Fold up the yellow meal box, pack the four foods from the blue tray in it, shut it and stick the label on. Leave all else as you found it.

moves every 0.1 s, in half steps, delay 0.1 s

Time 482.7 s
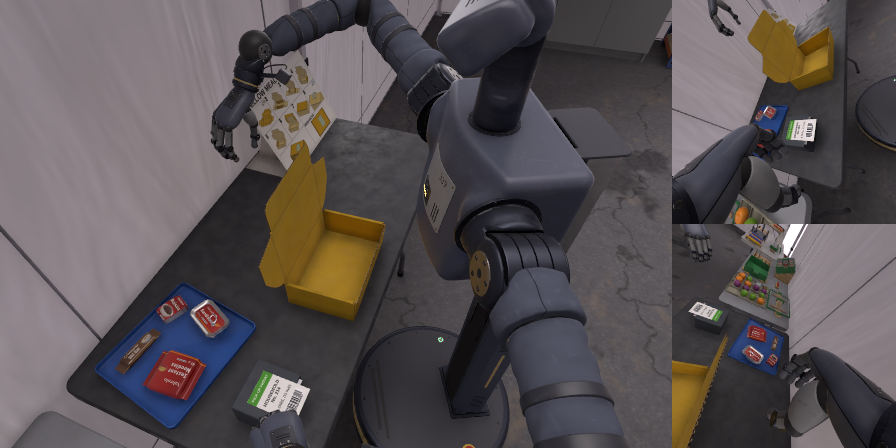C547 R444651455505600498432502427045t515517624i521577625m504577625r488577621l472579609e515599522 L474688302490599495531498405045t515484624i521423625m504423625r488422621l472421609e561622255

B503500420
B503500420
B504500422
B504500426
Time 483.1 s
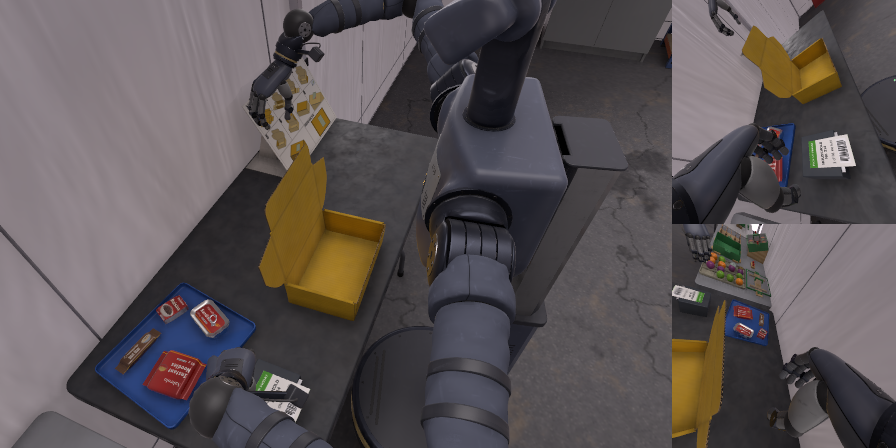C547 R463651487504600497414502448045t515517624i521577625m504577625r488577621l472579609e554599534 L451688332489599498504498400045t515484624i521423625m504423625r488422621l472421609e517622265

B503500430
B503500436
R501498498 B503500442
B503500449
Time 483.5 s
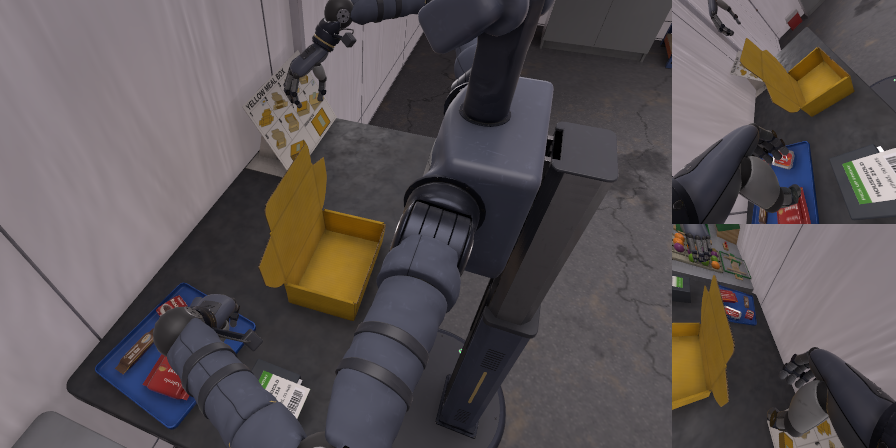C547 R482651507503600496406502466045t515517624i521577625m504577625r488577621l472579609e580599535 L440688358489599500484498401045t515484624i521423625m504423625r488422621l472421609e491622279

B502500456
L500500498 B502500465
R500500498 B501500475
B501500484
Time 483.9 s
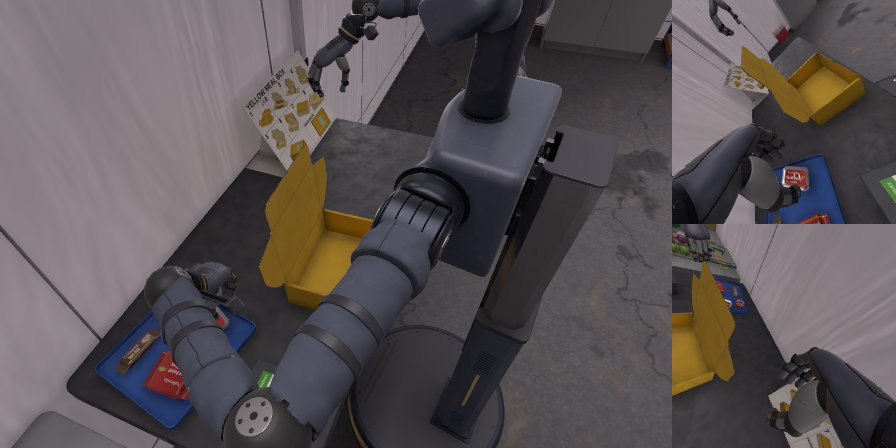C547 R494651516503600496403502476045t515517624i521577625m504577625r488577621l472579609e593599533 L436688372489599501474498404045t515484624i521423625m504423625r488422621l472421609e480622287

R497500497 L501500496
hold
hold
hold
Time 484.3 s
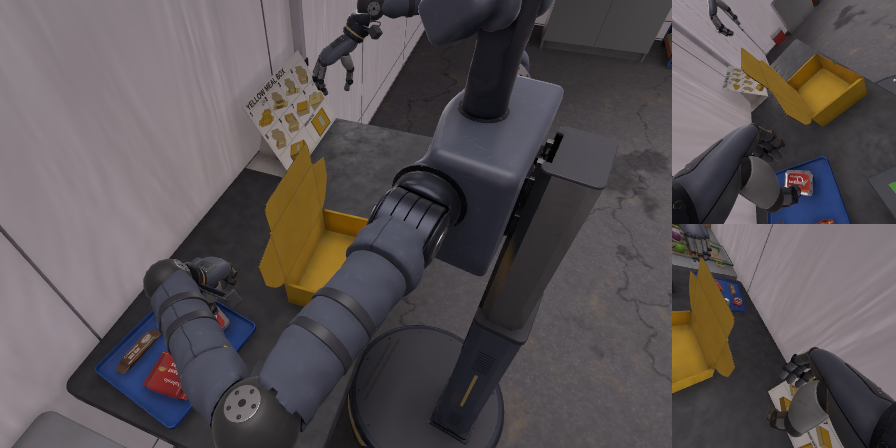C547 R495651517503600496402502478045t515517624i521577625m504577625r488577621l472579609e596599533 L435688374489599502472498404045t515484624i521423625m504423625r488422621l472421609e476621290

hold
hold
Lt500501500i500497500
Lt500512501i501485499m499492500r499498500l500499500
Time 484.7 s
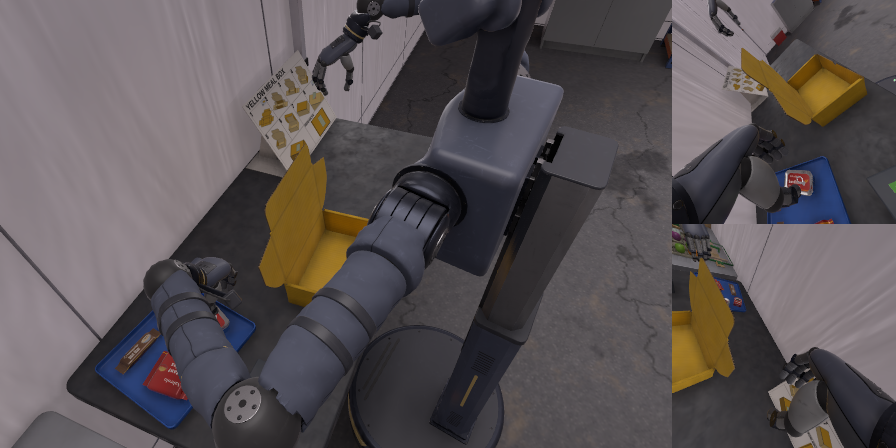C547 R495651517503600496402502478045t515517624i521577625m504577625r488577621l472579609e596599533 L435688374489599502472498404045t515484624i521423625m504423625r488422621l472421609e477621290

Lt499530498i501466493m499477498r499486500l499491498
Lt499542489i500457486m500459490r500471496l498477493
Lt499538484i500463484m500460487r500461489l496463482
Lt499525485i500478488m500469486r501463485l497464477
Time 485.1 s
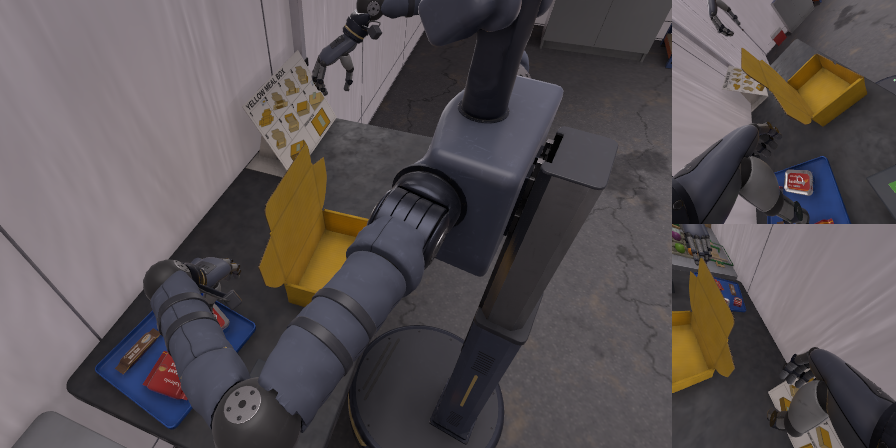C547 R495651517503600496402502478045t515517624i521577625m504577625r488577621l472579609e596599533 L435688374489599502472498404096t514518620i521385616m504393620r487402620l471405606e477621290

Lt501512490m500484491r500476488l500478482
Lt501505495m500493495r500488493l501490490
Lt501502497r500495496
L495502497t500494505i500509507m500509507r500508507l502506507
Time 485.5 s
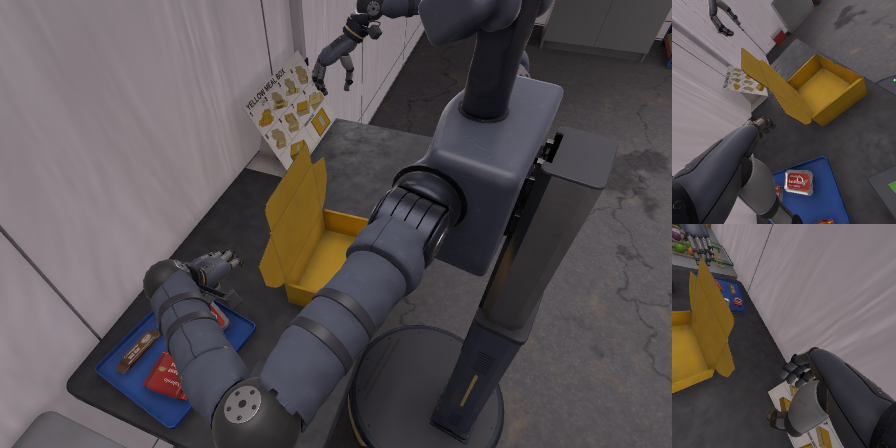C547 R495651517503600496402502478045t515517624i521577625m504577625r488577621l472579609e596599533 L435688374489599502472498404096t515536607i521370608m504370608r487370605l470376584e477621290

L481506490t500488510i500513511m500512510r500512510l502511511
L465512482500500502500i500513510m500512509r500512509l502510510
L449518476t500491506i500507505m500505504r500506504l501505504
L439524472503502503500t500496503i500504502m500501500r500503502l500502502
